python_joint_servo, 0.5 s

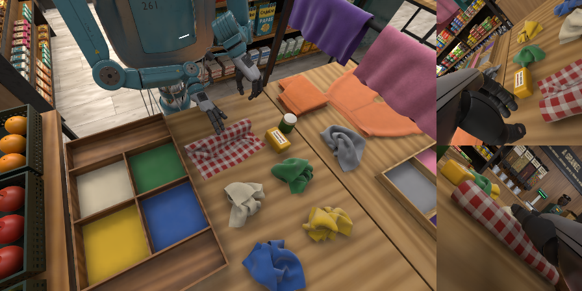R joints 33 3 -96 85 -38 -88 100, 380 54 754, 47 0 -88, 88 0 47, 29, tips 56 104 74, 26 143 97, 4 153 102. L joints 10 18 -35 134 -22 -106 56, 388 188 883, 8 4 -100, -88 -46 -9, 22, tips 15 -28 124, 21 -65 125, 4 -65 126. Torso joints 324. Base. Camera 822 -151 1379, -47 26 -85, 42 91 4
right.servo_j([0.578, 0.061, -1.682, 1.491, -0.669, -1.533, 1.744])
right.gripper.move(0.029)
right.move_thumb(0.056, 0.104, 0.074)
right.move_index(0.026, 0.143, 0.097)
right.move_middle(0.004, 0.153, 0.102)
left.servo_j([0.171, 0.310, -0.610, 2.335, -0.389, -1.856, 0.974])
left.gripper.move(0.022)
left.move_thumb(0.015, -0.028, 0.124)
left.move_index(0.021, -0.065, 0.125)
left.move_middle(0.004, -0.065, 0.126)
torso.move(0.324)
base.move(0.000, 0.000, 0.000)

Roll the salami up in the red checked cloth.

right.servo_j([0.570, 0.055, -1.686, 1.456, -0.685, -1.514, 1.771])
right.gripper.move(0.030)
right.move_thumb(0.056, 0.104, 0.075)
left.move_index(0.021, -0.066, 0.126)
left.move_middle(0.004, -0.065, 0.127)
